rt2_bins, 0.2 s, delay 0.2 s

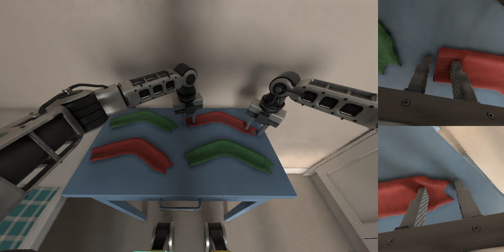R 465 -265 153, 4 4 -100, -60 -80 -6, 41. L 515 4 152, 2 -5 -100, 29 -96 6, 31. Base. Head 0 48. Camera 118 1 556, 67 0 -74, 1 -100 0

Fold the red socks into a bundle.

0 128 128 131 128 128 128 160 128 128 131 128 128 128 183 128 128 128 128 128
